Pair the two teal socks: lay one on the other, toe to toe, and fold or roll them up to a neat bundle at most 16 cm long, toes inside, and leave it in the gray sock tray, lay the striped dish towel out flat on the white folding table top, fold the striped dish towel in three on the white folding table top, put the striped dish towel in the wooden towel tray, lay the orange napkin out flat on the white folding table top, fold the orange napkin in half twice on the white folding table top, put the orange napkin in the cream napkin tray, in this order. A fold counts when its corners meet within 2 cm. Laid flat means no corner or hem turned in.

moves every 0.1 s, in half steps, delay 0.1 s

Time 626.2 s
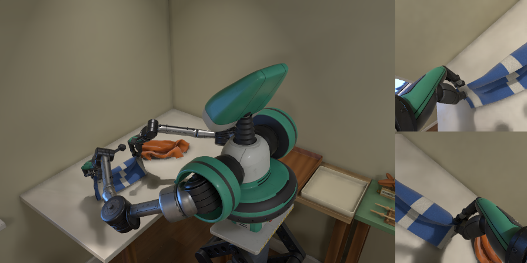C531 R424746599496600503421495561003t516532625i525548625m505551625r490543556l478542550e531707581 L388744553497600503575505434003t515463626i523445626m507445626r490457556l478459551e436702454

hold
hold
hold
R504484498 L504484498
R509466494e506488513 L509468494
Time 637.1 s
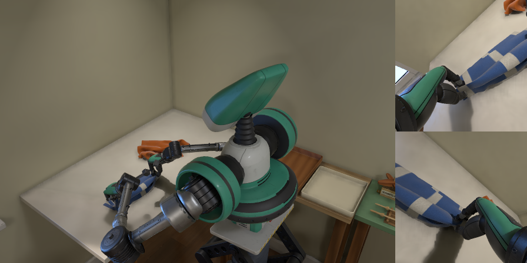C531 R448762580493600505421491561003t516532625i525548625m505551625r490543556l478542550e555720583 L413761532494600506574508434003t515463626i523445626m507445625r490457556l478459551e440709428

R506512494e505498503 L509514494
R513508492 L513508492
R515506491 L514504490
R514504490 L514502490
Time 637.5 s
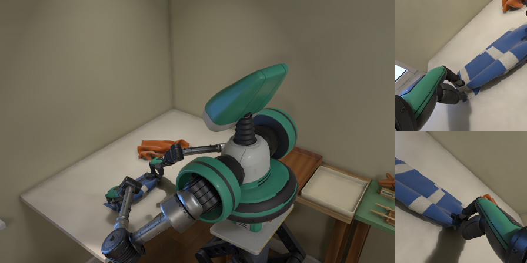C531 R450764579493600505421491561003t516532625i525548625m505551625r490543556l478542550e556721583 L416764531494600506574509434003t515463626i523445626m507445625r490457556l478459551e441710427

R511502490 L511502490
R506500494 L506500494
hold
R500500500
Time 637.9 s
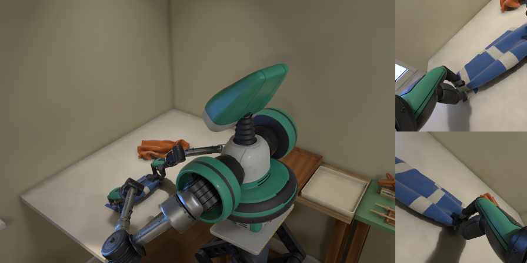C531 R452765577493600505421491561003t516532625i525548625m505551625r490543556l478542550e558721583 L417764529494600506574509433003t515463626i523445626m507445625r490457556l478459551e442710425

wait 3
L499500502
R498504503 L496502502
hold
hold
